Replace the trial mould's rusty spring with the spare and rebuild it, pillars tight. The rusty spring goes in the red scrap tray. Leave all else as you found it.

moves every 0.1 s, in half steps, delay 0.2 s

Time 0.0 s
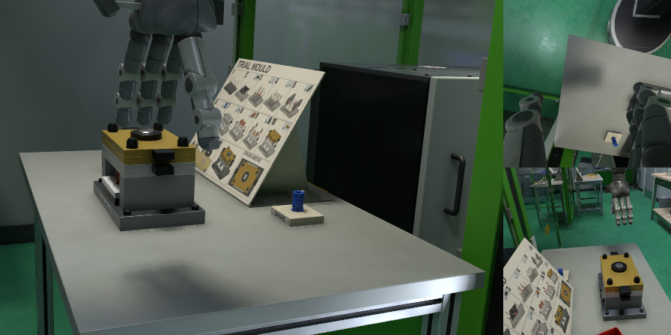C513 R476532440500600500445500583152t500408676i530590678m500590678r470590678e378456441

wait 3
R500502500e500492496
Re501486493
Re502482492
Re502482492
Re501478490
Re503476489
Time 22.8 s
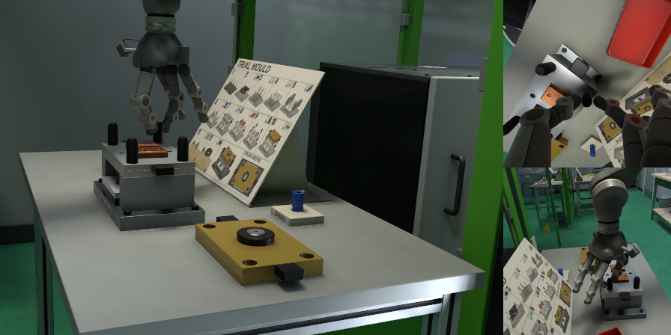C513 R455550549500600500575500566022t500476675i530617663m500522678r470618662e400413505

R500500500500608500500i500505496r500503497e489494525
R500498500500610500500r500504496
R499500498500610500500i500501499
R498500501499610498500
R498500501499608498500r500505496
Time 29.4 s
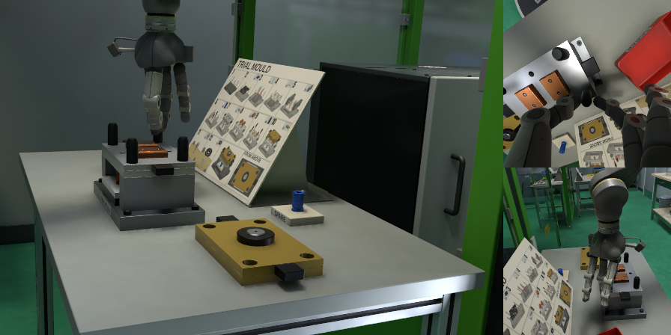C513 R455550549500600500531500595022t500476676i530610669m500522678r470608669e401414501

R498498501500610500500i500508493r500509493
R497500499500610500500
R500500500500610500500i500505496r500504497
R500500500500610500500i500503498r500503498e489494525
R500500500500610500500i500506495
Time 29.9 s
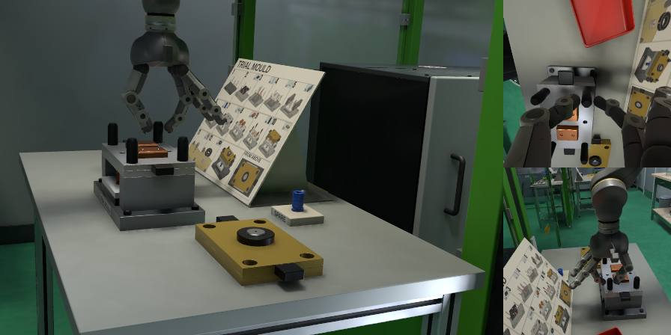C513 R455550549500600500598500519023t500476676i530618663m500522678r470621659e397412510

R499500498500610500500i500504496r500501499
R500500500500610500500i500503497
R500500500499610498500i500502498
R500498500499610498500i500504496r500502498
R498498501500610500500e488498527
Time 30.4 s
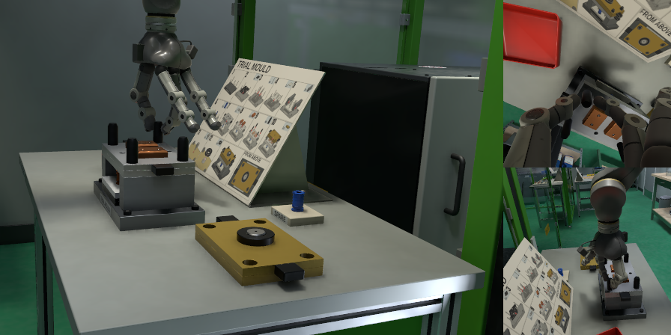C513 R455550549499600500564500423023t500476676i530621660m500522678r470623659e393410518

R500500500500610500500
R502502499500610500500i500503497
R501500502500608500500
R498500501498608501500
R500500500497580499500
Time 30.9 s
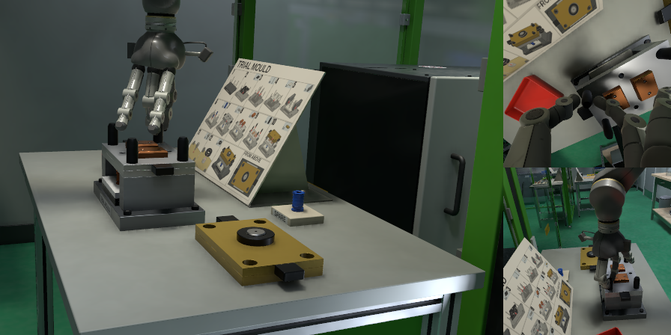C513 R455550549500600501454500411023t500476676i530621660m500522678r470623659e390411527

R500500500499534498500i500503497e496500505
hold
hold
Rt500501500i500505496m500499500r500502498
Rt500505500m500495500
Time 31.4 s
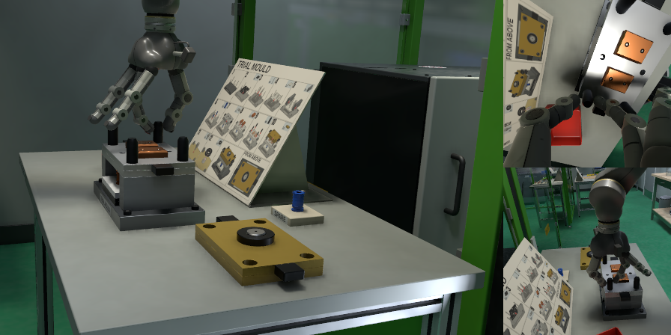C513 R455550549500600500425500434023t500476676i530620661m500522678r470623659e388411530

hold
Rt500505500m500495500
R500500500500496500500t500501500m500498499
R500500500500482500500t500507497i500498502m500488495r500501499
R500500500500464500500t500513494i500494505m500477490r500498502
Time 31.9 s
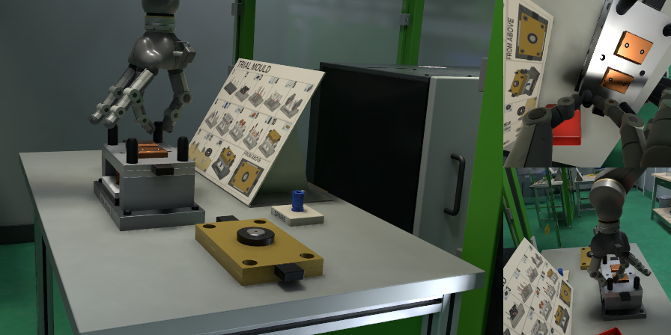C513 R455550549500600500426500433017t500479676i530625657m500519679r470622660e388411530

R502500499500434500500t500518492i500493506m500471486r500494505
R502498499500404500500i500492506r500492506
R500498500500390500500i500492506m500472487r500491507
R500498500500390500500i500492506r500493505
R502498499500390500500t500517493i500492505r500494504
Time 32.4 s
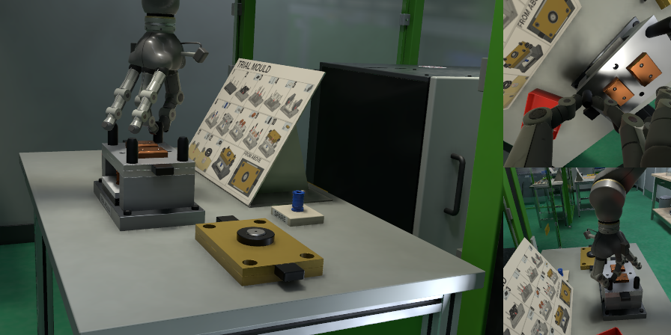C513 R455550549500600500477500403014t500481675i530616664m500517678r470615666e391410524

R502498499501390502500i500492505e515500462
R500498500501390502500i500492505r500496502
R500498500500390500500i500492505r500496502
R500498500502390499500i500493504r500495503
R502498499501390502500r500495503
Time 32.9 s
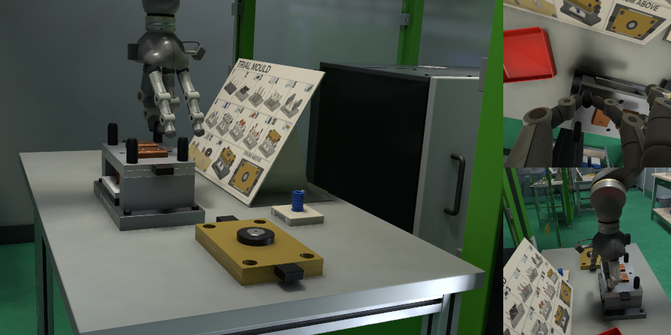C513 R455550549500600499574500433013t500480675i530605672m500517678r470606671e394411516

R502498499501390502500e516506463
R500498500500390500500
R500498500500390500500t500518492i500498501
R500498500500390500500
R502498499501390502500
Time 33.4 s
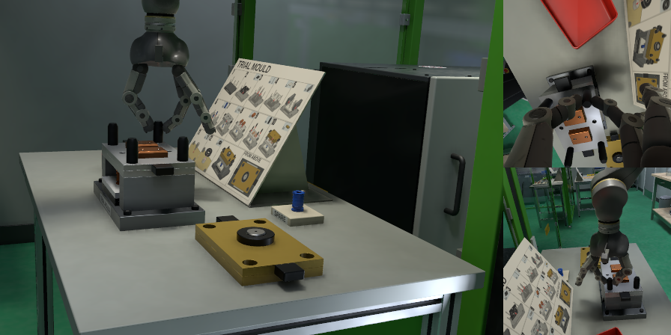C513 R455550549500600500594500533013t500480675i530599675m500517678r470601674e398412507

R502498499500390500500e518512462
R500498500500392500500
R500498500500394500500
R503498501500396500500
R502498499500396500500
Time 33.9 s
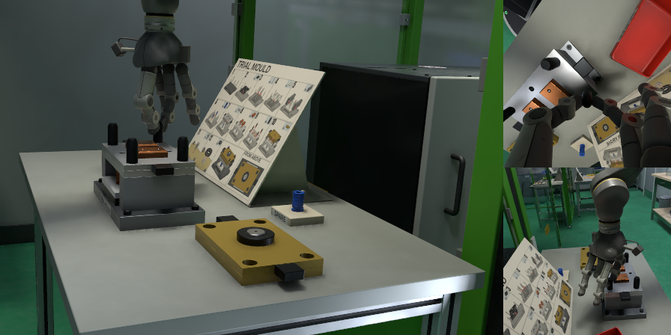C513 R455550549500600500517500598013t500480675i530598676m500517678r470601674e402415498

R502498499500396500500
R501498502500394500500
R501498502500396500500
R501498502500398500500e516518471
R501498502500422500500
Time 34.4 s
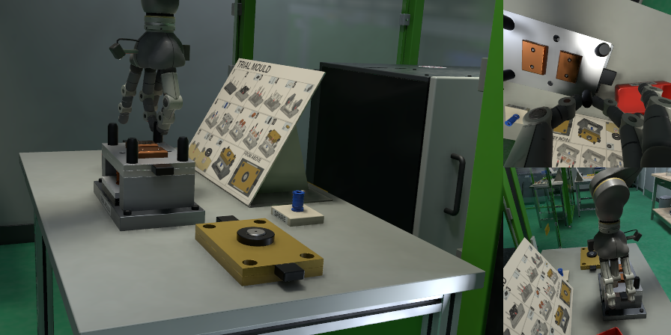C513 R455550549500600500419500559013t500481675i530598676m500517678r470601674e406418490

R503498501500464500500
hold
hold
Rt500513495m500478491
R501498502499506498500t500505499m500492498
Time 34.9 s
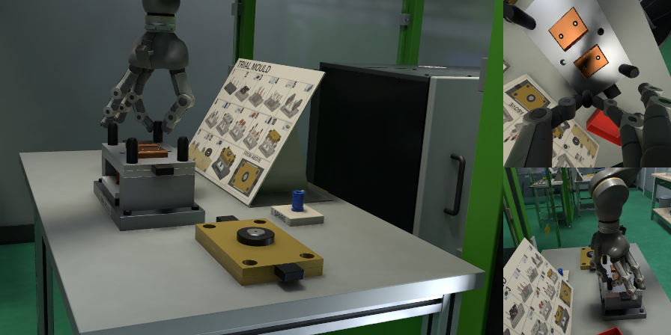C513 R455550549499600500404499526013t500481675i530598676m500517678r470601674e408420487

R501498502499518498500t500499500m500501500
R500498500500536500500t500498500m500502500
R500500500500566500500t500497499m500502499
R500500500500594500500
R498500501500604500500t500499500
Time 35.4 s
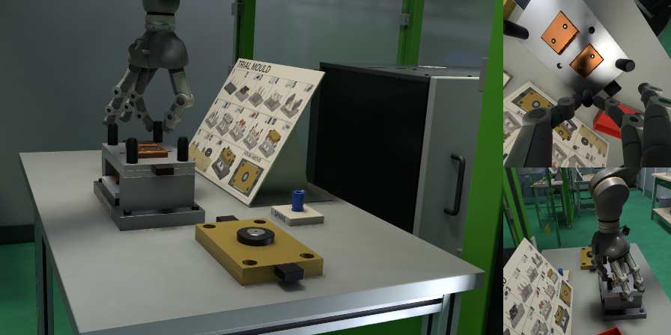C513 R455550549500600500415500553019t500478675i530598676m500521678r470601674e406419489

R498500501500606500500e489488525
R500500500500606500500t500499500i500511494m500501500r500510494
R499500498500606500500t500499500i500515491r500513491
R500500500500606500500i500515491r500513491
R500498500500604500500i500513491r500512491
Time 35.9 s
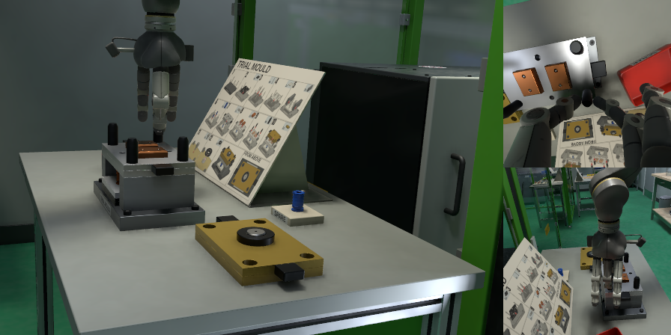C513 R455550549500600500511500599022t500477675i530609669m500522678r470610668e402415497

R500500500500606500500i500511491r500511492
R500500500500608500500t500499501r500508493
R498500501500610500500i500506494r500505496
R500500500500610500500i500504496e489494525
R500498500500610500500i500503498r500504496
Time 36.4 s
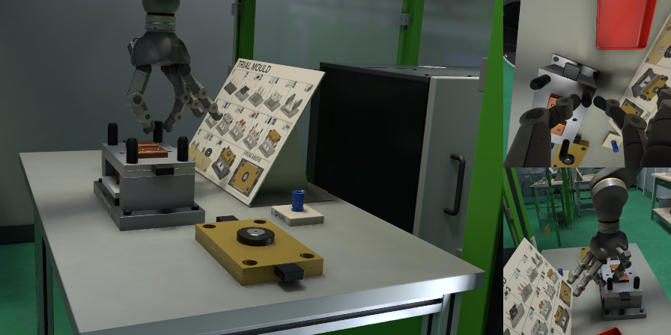C513 R455550549500600500587500549023t500476676i530621659m500522678r470621660e398412507

R500498500500610500500i500502499r500502498
R498500501500610500500r500502498
R498500501500610500500r500504497
R500500500500610500500
R500500500499608498500r500502498
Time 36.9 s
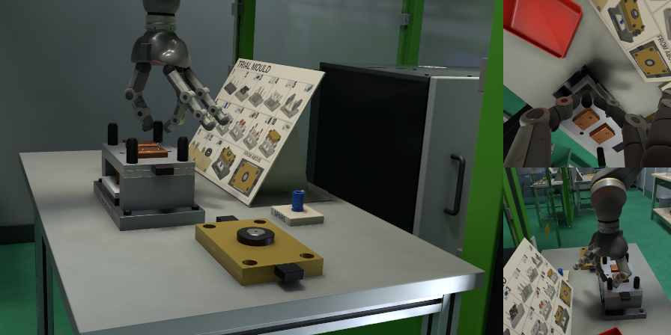C513 R455550549499600500585500447023t500475676i530625657m500522678r470623659e395411515

R500500500499610498500e487498526
R500500500500610500500
R501500497500610500500
R500500500500610500500
R498500501500608500500
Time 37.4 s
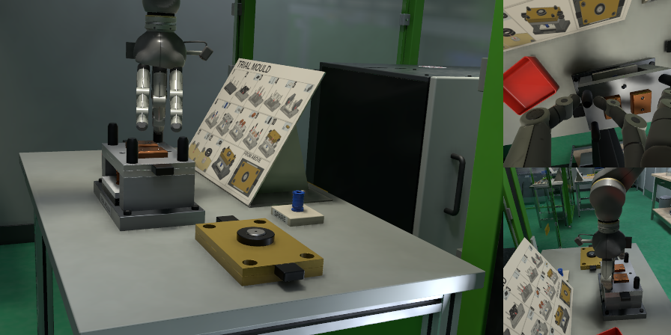C513 R455550549500600500494500400023t500475676i530625657m500522678r470625656e391410523

R500500500499608498500
R500500500499580498500
R500500500500534500500
hold
hold
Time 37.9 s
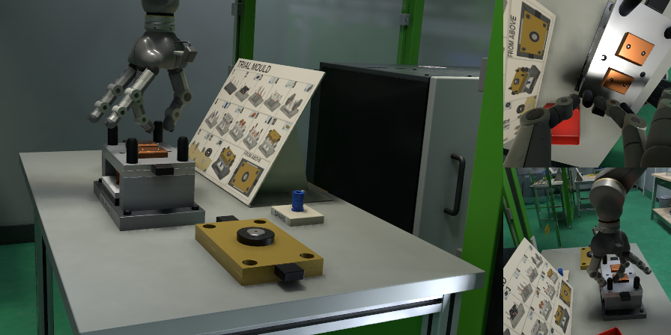C513 R455550549500600500425500434023t500475676i530625657m500522678r470625657e388411530

Rt500501500
Rt500506500m500496501
hold
Rt500506500m500495500
R500500500500496500500t500501499m500497499
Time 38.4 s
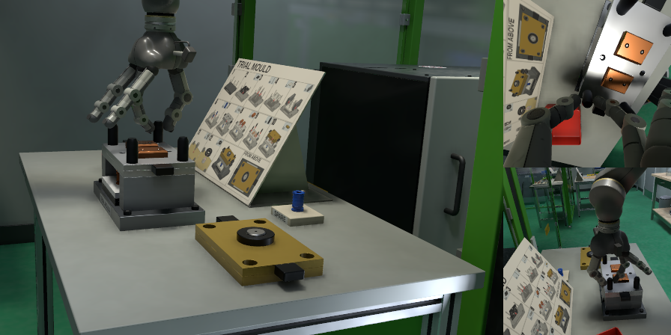C513 R455550549500600500425500434017t500479676i530625657m500520679r470625657e388411530

R500500500500484500500t500507497i500498502m500487495r500496503
R500500500500466500500t500514494i500494505m500477490r500493506e507498484
R500498500500432500500t500519492i500491508m500471486r500493506
R500498500500402500500i500492507r500492506
R501498502500392500500t500519492i500492506r500492506
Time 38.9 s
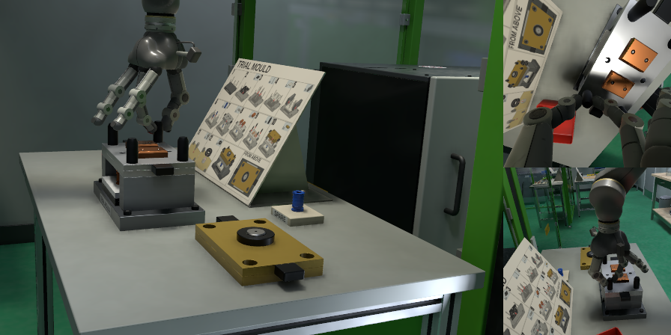C513 R455550549500600500457500410014t500480676i530618663m500517678r470618662e389411527

R500498500500390500500i500492506m500472487r500492506
R500498500500390500500r500492505
R500498500500390500500i500498501r500492505e515500462
R500498500500390500500r500492505
R500498500501390502500r500492505
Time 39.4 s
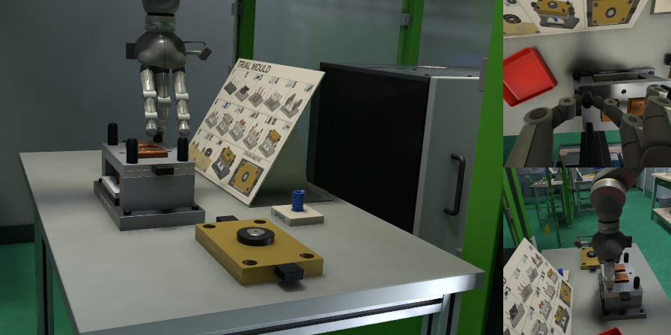C513 R455550549500600499559499419014t500481676i530608670m500517678r470606671e393410518

R500498500501390502500i500497502r500493504
R502498499502390499500i500495503
R502498499502390499500
R502498499500390500500
R502498499500390500500i500498501r500498501
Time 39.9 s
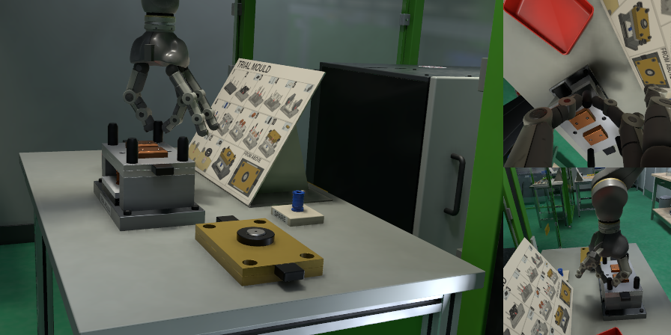C513 R455550549500600500599500513013t500481676i530603673m500517678r470599675e396411510

R502498499500390500500e518508462
R502498499500392500500
R502498499500394500500i500498501
R503498501500396500500
R503498501498396501500
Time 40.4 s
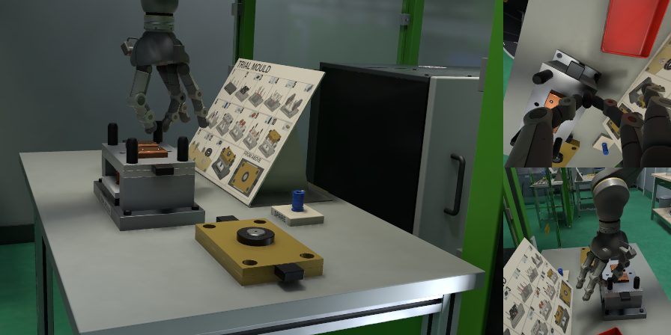C513 R455550549501600500548500588013t500481676i530602674m500517678r470597676e400413501

R503498501498394501500
R503498501500396500500
R503498501500396500500e515516464
R503498501500396500500
R503498501500396500500
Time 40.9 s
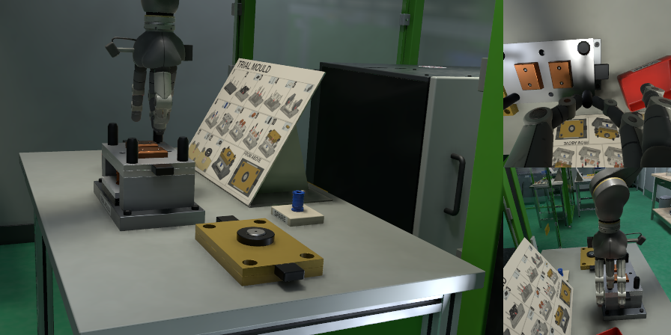C513 R455550549500600500442500582014t500481676i530601674m500517678r470597676e404417493

R501498502500398500500
R501498502500418500500
R501498502500460500500
hold
R501498502500500500500
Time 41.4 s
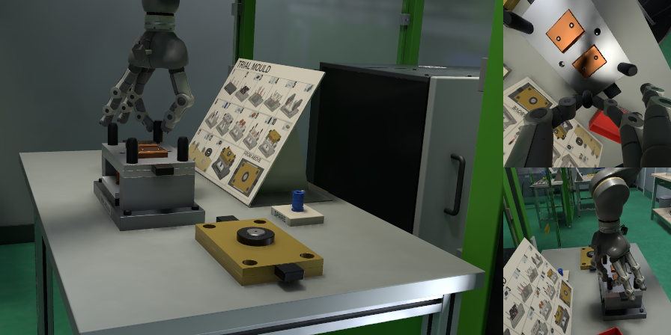C513 R455550549500600500404500527014t500481676i530601674m500518678r470597676e407420487

hold
hold
Rt500510496i500499500m500484494
R501498502500506500500t500501500i500499500m500498500
R501498502500518500500t500499500i500501500m500501500
R499498503500536500500t500497500i500501500m500502500
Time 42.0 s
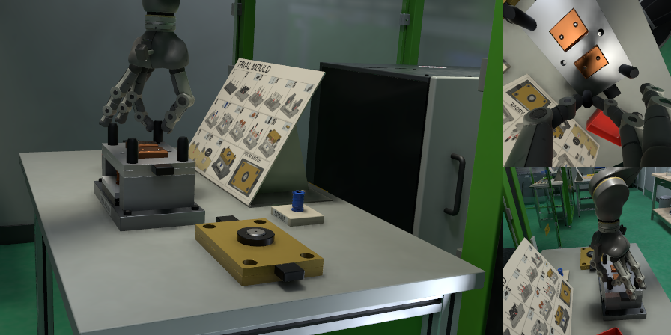C513 R455549549500600500404500529016t500480676i530599674m500519679r470597676e407420487

R499500503500566500500t500496499m500502499e484480537
R498502501500594500500
R500500500500604500500t500498500
R499500498500606500500i500507496m500501500r500508496
R499498498500606500500i500512492r500515491
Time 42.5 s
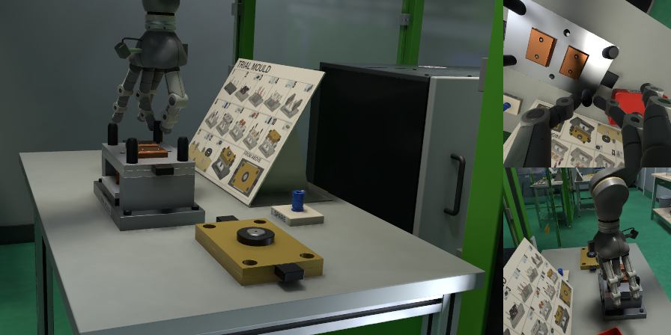C513 R455550549500600500452500588022t500476675i530601674m500522678r470597676e404416495

R498498501500604500500i500513492r500516490
R500500500498604501500i500512491r500514490
R502500499500606500500i500512491r500513490
R500500500500606500500i500510492r500510492e489492525
R497500499500608500500r500507494
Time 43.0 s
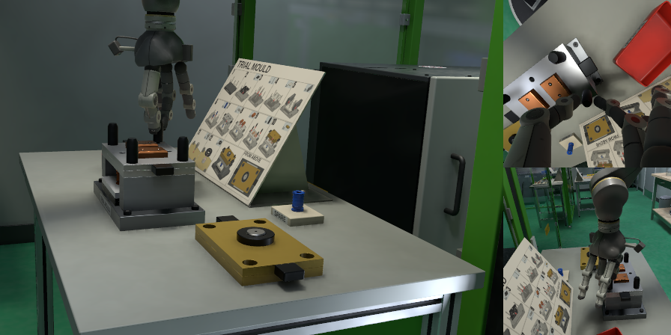C513 R456549549500600500541500591023t500476676i530618663m500522678r470617663e399412504

R500500500500610500500i500503497r500504497
R500500500500610500500
R500500500500610500500
R498498501500610500500i500503497
R500498500500610500500
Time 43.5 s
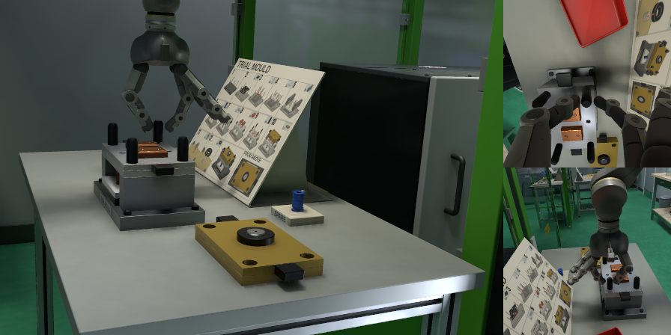C513 R455550549500600500600500498023t500476676i530621660m500522678r470625657e396411512

R500500500500610500500e489498525
R500500500500608500500
R500500500499608498500
R500500500499610498500
R500500500500610500500i500504496
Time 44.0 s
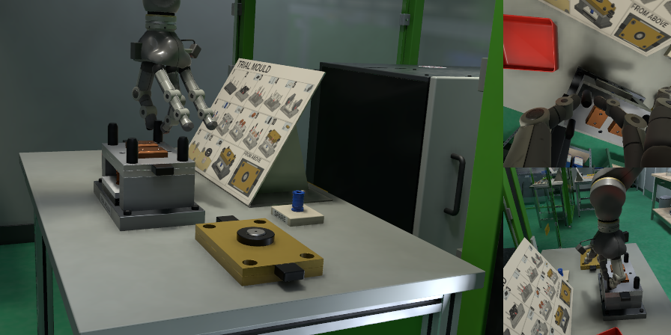C513 R455549549500600500546500411023t500476676i530622660m500522678r470625657e392410520

R500500500500610500500
R500500500500610500500
R498500501500610500500i500505496e488502527
R500500500500608500500
R502500499498580501500i500503497
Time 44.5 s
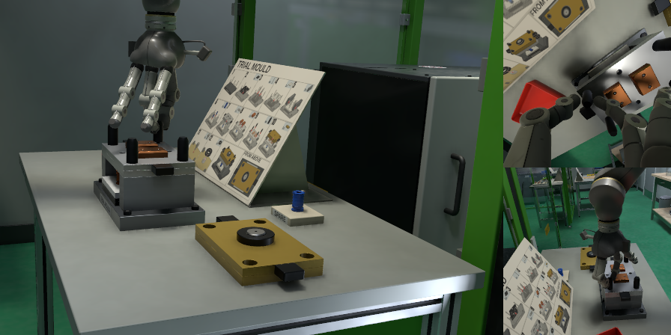C513 R455549549500600500453500411023t500476676i530622659m500522678r470625657e388411529

R500500500498534501500
R500500500499506498500i500499501
hold
Rm500499500
Rt500505500m500495500
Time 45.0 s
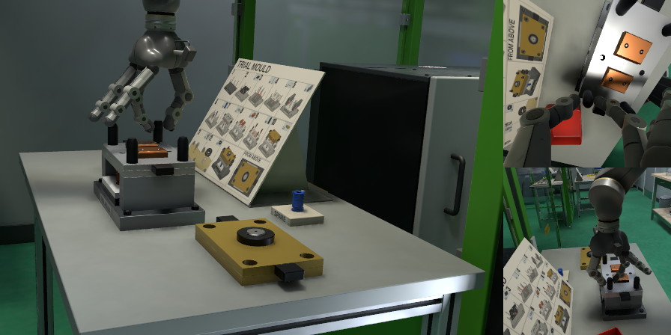C513 R455549549500600500425500434023t500476676i530625657m500522678r470625657e387411533

hold
R500500500500498500500m500499500
R500500500t500501500m500501500
R500500500500490500500t500506498i500497502m500488496r500498501
R500500500500474500500t500513494i500494505m500476490r500495504
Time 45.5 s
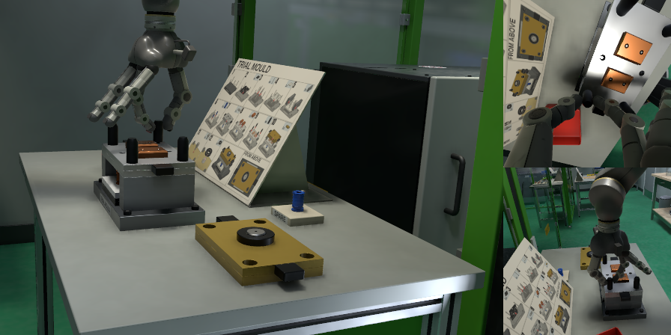C513 R455549549500600500426500433018t500479676i530624657m500521679r470625657e387411532

R500500500500446500500t500518492i500493506m500470486r500493506
R500500500500414500500i500492506r500492506
R500498500500394500500i500492506r500492506
R500498500500388500500i500492506r500492506
R500498500500390500500i500492505r500492505e517498461
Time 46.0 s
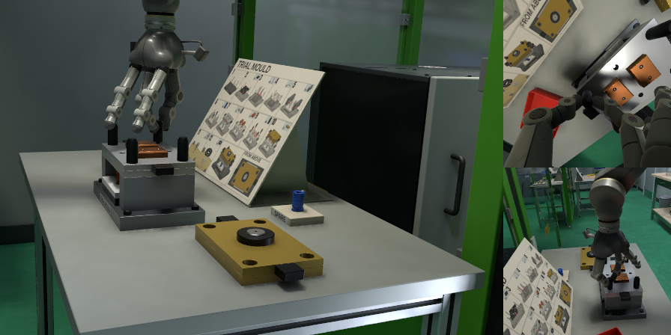C513 R455550549500600500479500402014t500481675i530614665m500518678r470614665e389410527

R500498500501390502500i500492505r500492505
R500498500501390502500i500492505r500492505
R500498500500390500500i500492505r500492505
R502498499502390499500i500493504r500492504
R502498499501390502500
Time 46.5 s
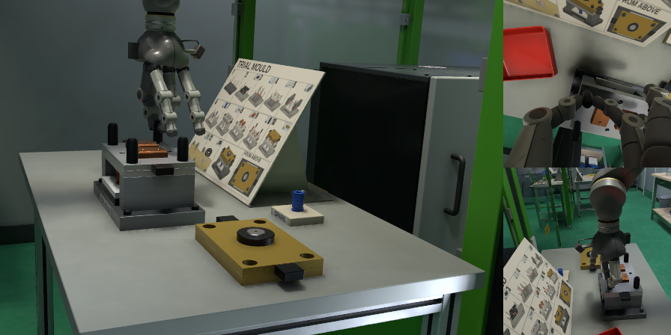C513 R455549549500600499576500435014t500481675i530603673m500518678r470603673e393410518

R502498499500390500500
R502498499500392500500m500472487r500496501
R502498499500390500500
R502498499501390502500e517508461
R502498499501390502500
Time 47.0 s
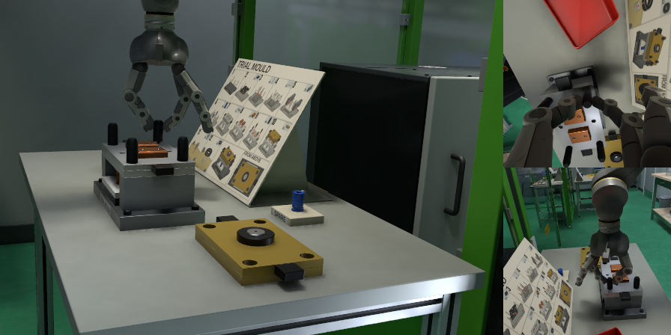C513 R455549549500600500589500545014t500480675i530598675m500517678r470594676e396411510

R502498499500390500500
R502498499500392500500
R503498501500394500500
R503498501500394500500
R503498501500396500500
